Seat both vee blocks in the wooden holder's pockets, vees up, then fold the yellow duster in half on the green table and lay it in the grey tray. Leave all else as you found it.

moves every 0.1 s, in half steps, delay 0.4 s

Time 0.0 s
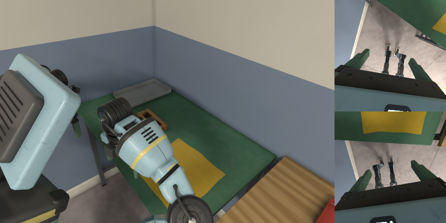C536 R466635356500600500582500442110e513616307 L403638403500600500582500442110e335608431

hold
B504499498
B516498492
B531496485
B544494479
B553493475
B556492473
B553492474
B547493477
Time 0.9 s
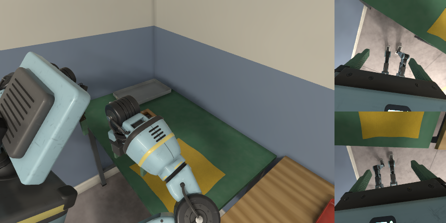C536 R476635361500600500579500439110e521616310 L415638411500600500579500439110e349608441

B536495482
B521497489
hold
hold
hold
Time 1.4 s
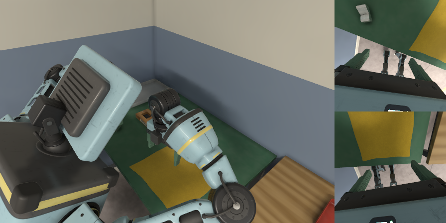C536 R502636372500600500573500432110e541616316 L446639427500600500573500432110e381608463

hold
hold
hold
hold
L494506514500504500500e484494500
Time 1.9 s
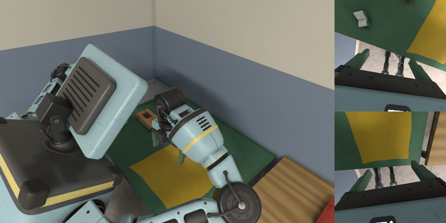C536 R502635371500600500573500431110e542616315 L446638427500600500573500431110e383608464

L487514534500510500494e466496503
L477518558500518500500e446504507
L472520577500524500492e438510507
L470524585500524500500e440524509
L470528589500526500496e446532509
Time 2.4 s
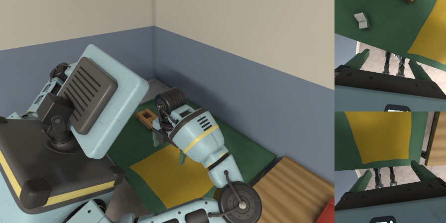C536 R503635371500600500573500431110e542616316 L445640430500600500570500429108e380608464

L470528591500526500500e450534507
L468526591502526500496e454528503
L468526589502526500500
L470526585500526500496
L472530587500526500500
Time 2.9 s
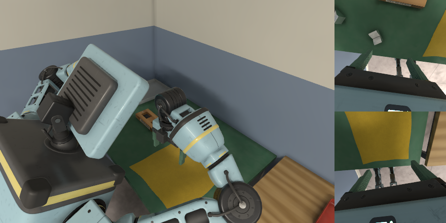C536 R502635371500600500573500431110e542616316 L438646451500600499554500416096e367613466

L470532589502526500495
L468530591502528500500
L470528591502528500496e486508498
L472530589502526500500
L474532587502526500496
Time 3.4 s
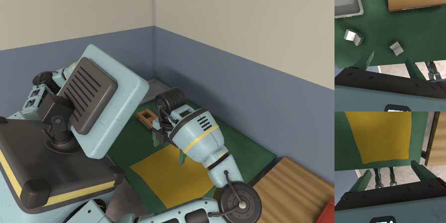C536 R502635371500600500573500431110e542616316 L428655478500600499529499404083e355622466

L474534587500526500500
L478532580500522500500
L485534556502516500500
L491538530502510500500
L496532514
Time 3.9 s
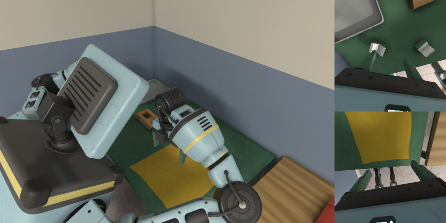C536 R502635371500600500573500431110e542616316 L421662500500600499506499400075e354624466

L500522504
L502510500502500500500
hold
hold
hold
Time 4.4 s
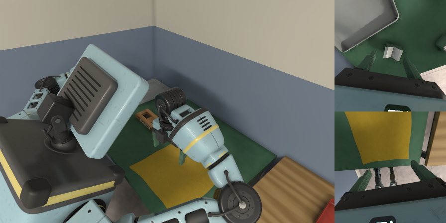C536 R502635371500600500573500431110e542616316 L417672511500600499495499400075e355628467

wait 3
L498508494
L496520488
L494534490
L496542494e486508496
L498538496
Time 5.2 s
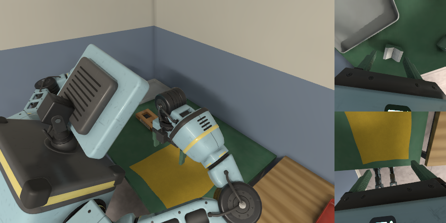C536 R502635371500600500573500431110e542616316 L417672511500600500495500400075e355629467

L502526498
L502514498
hold
hold
L500500500500502500460
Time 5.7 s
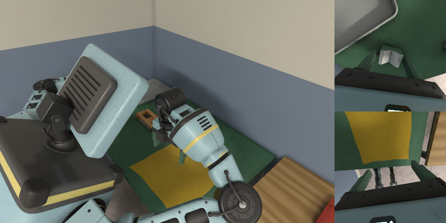C536 R502635371500600500573500431110e542615315 L416682509500600500495500400075e352631467

L500500502500502500460
L500500500500500500460
L500500500500500500460
L500500500500500500490
L500500500500500500490
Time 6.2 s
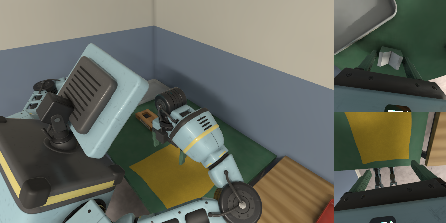C536 R502635371500600500573500431110e542615315 L417683509500600500494500400058e352632467

L500500500500500500490
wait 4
L502486500
L506470498
L516448494500496498500
L528438487498492498500
L550452479496482496500
L571476471496472494500
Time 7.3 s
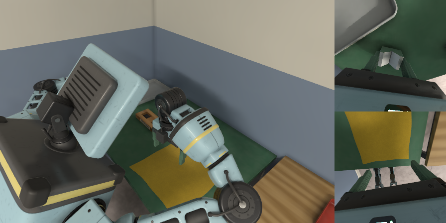C536 R502635372500600500573500431110e542615315 L417680509500600500494500400055e353631467

L585490466496466492500e546490505
L591492464496464490500
L593490462494462490500
L595490462496462490500
L595494462498462490500
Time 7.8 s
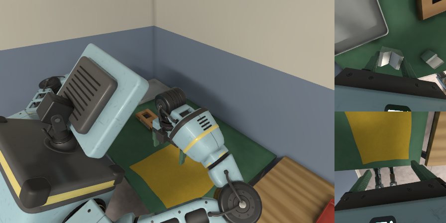C536 R502635371500600500573500431110e542615315 L430671504504600497511497401055e360628468

L591498464498462488500e552498497
L587498466498466488500e552496495
L579500470498472490500e550498493
L558502479500482494500e538498493
L534502487500490498500
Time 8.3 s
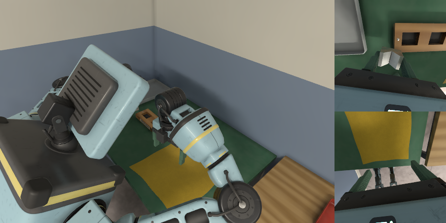C536 R502635371500600500573500431110e542616316 L456670493514599497545491411055e375628468

L512500496500496498500
hold
L498494500
hold
hold
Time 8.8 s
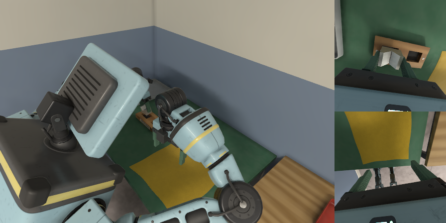C536 R503635371500600500573500431110e542615315 L472672488520598499561487422055e387627467

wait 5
L498508496
L500520494500500502500
L500518496
L500508498
L492502502
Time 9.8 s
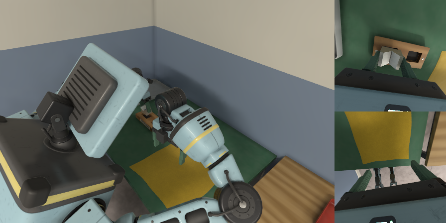C536 R502635371500600500573500431110e542615315 L472672488521598499561487422055e387628467

L486502502500500504500
L490504500500500514500
L496510498501500526500
L500516498501498528500
L502520496501500526500
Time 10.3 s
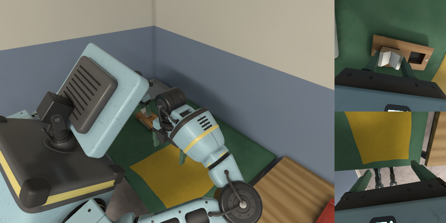C536 R503635371500600500573500431110e542615315 L472676487520598499561487422055e387630467

L502512496498500516500
L500506496
L498502498500500502500
hold
hold
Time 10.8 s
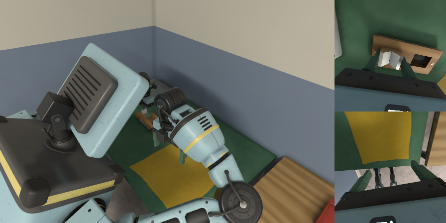C536 R503635371500600500573500431110e542615315 L472679487502600500562499422055e397629464

L498506498500500502515
hold
L500502498
hold
L500494500
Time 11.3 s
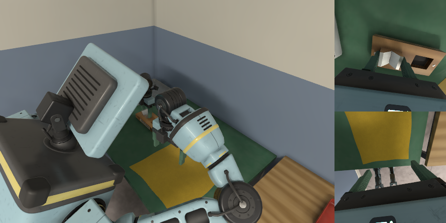C536 R502635371500600500573500431110e542615315 L472680487500600500562500422055e399629463

L500482500
L500466498
L498450498500502500500
L484450494500512500504
L464464483500526500500e456478513
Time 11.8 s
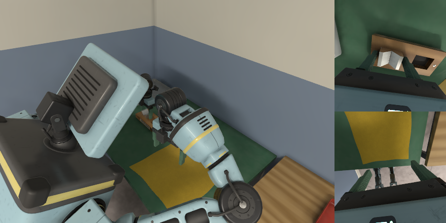C536 R502635371500600500573500431110e542615315 L472680487499600500562501422070e399629463

L443482473500538500500
L429492465498548500500
L423494462498552500500
L423496460498552500500
L423496460498554500500e418502508
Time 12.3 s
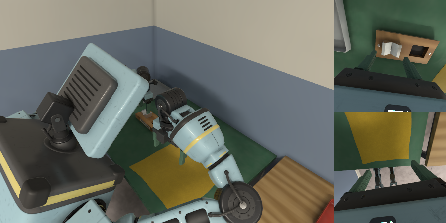C536 R503635371500600500573500431110e542616316 L467669484499600501551501414074e391623466

L423496458500554500500e420502502
L425498460500552500500e426504498
L429502461498552500500e432508495
L443508469498542500500e444508493
L462522481498528502500
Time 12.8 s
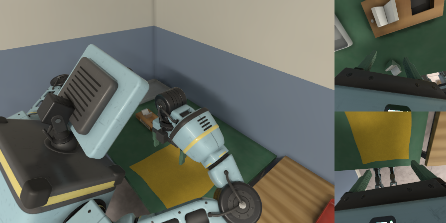C536 R502635371500600500573500431110e542616316 L448667474500600500508500400074e372624468

L480526490500514502500
L492526496500506500500
L498518498
hold
hold
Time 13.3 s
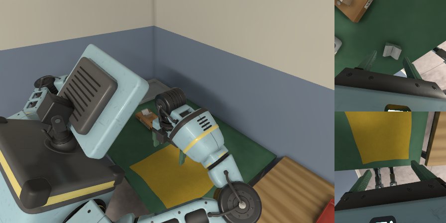C536 R502635371500600500573500431110e542616316 L432669465500600500468500405074e355626467

hold
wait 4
L500510500
L498522498
L498532498
L500538498
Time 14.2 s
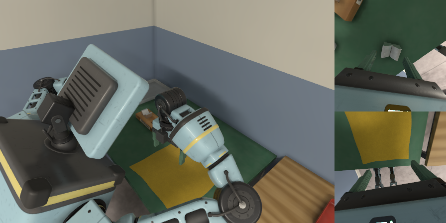C536 R502635371500600500573500431110e542616316 L431673465500600500465500406074e354628467

L502532500
L500524502
L500512502
hold
hold
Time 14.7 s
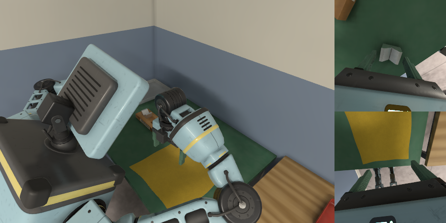C536 R502635371500600500573500431110e542616316 L430680465500600500465500406074e354631467

L500500500500500500460
L500500500500500500460
L500500500500500500460
L500500500500500500490
L500500500500500500490
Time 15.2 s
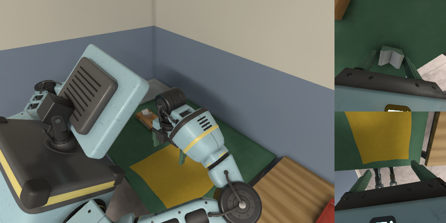C536 R502635371500600500573500431110e542616316 L431682465500600500465500406071e353632467

L500500500500500500490
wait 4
L502484502
L504464502
L510438500500498500500e514472502
L518418500500496500500e524462504
L540428499498486498500e540468503
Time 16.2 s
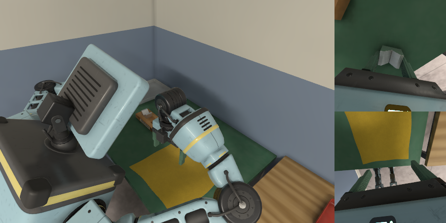C536 R502635371500600500573500431110e542616316 L430682465500600500465500406055e353632467

L560452499494472496500
L578478500494458494500
L590492504494448492500
L594498506494446492500
L596496508494446490500
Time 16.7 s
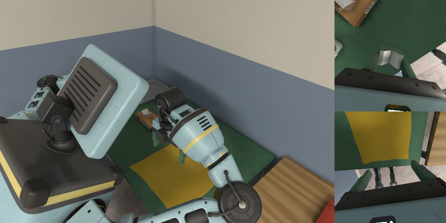C536 R502635371500600500573500431110e542616316 L439666465501600498476498403055e362625468

L596496508494446488500e568494493
L594498508496446488500e568490491
L592498506498446490500
L586500504500452490500
L568512503500464490500
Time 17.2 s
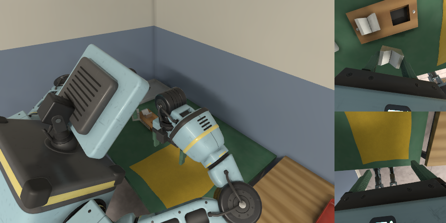C536 R502635371500600500573500431110e542616316 L465665467511599494526492404055e383624467

L546526503500478494500
L524530504500490498500
L512522504
L504510502
hold
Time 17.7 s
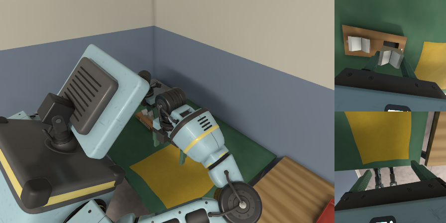C536 R503635371500600500573500431110e542616316 L484668468520598499559487420055e396624464

hold
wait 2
L500504496500500498500
L498512494
L496514496
L496508498
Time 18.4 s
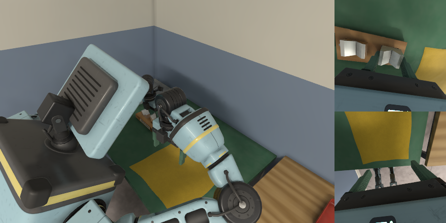C536 R502635371500600500573500431110e542616316 L487672469520598499561487422055e399627463

L492502498
L488500500502500504500
L490504500500500514500
L496508496498498524500
L500514496501498530500
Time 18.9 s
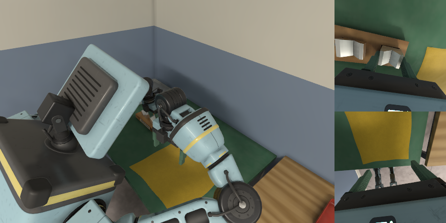C536 R503635371500600500573500431110e542616316 L486675468521598499561487422055e398628464

L502516494501500526500e553492475
L502512496498500516500e534494481
L500506496
L498502496500500502500
hold
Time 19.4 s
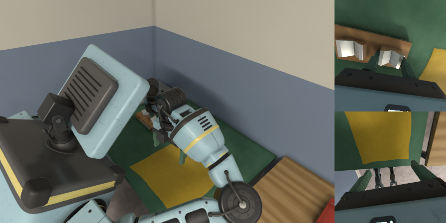C536 R503635371500600500573500431110e542616316 L487678468503600501562498422055e408627460

hold
hold
L498502496498500500515
hold
hold
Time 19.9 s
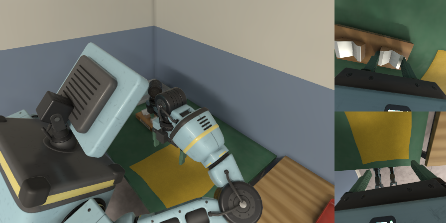C536 R503635371500600500573500431110e542615315 L487679468501600501562500422055e410627459

hold
L500500502
L500488502
L502472500
L502452500
L500442500
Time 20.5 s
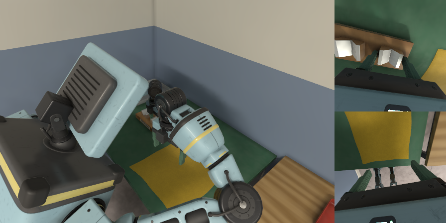C536 R502635371500600500573500431110e542615315 L487679467501600500562500422070e410627459

L500450502
L500466502
L500482500
hold
hold
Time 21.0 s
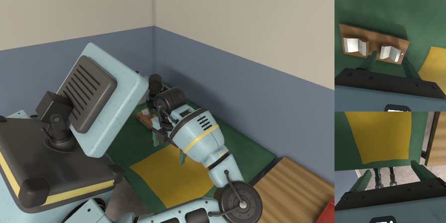C536 R502635371500600500573500431110e542615315 L487669468501600500562500422070e411622458

L500500502
hold
B500500499
B506502491
B514505481
B518506477
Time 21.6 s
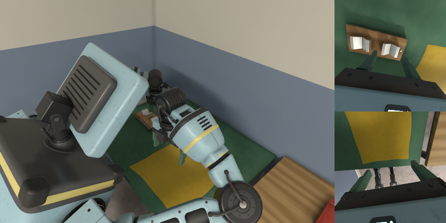C536 R502635371500600500573500431110e542615315 L487665468501600500562500422070e411621457

B512503485
hold
hold
hold
hold
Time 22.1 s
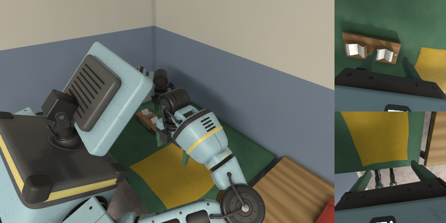C536 R506635371500600500569500428110e544615313 L495665469501600500558500419070e419621462

hold
hold
hold
hold
hold
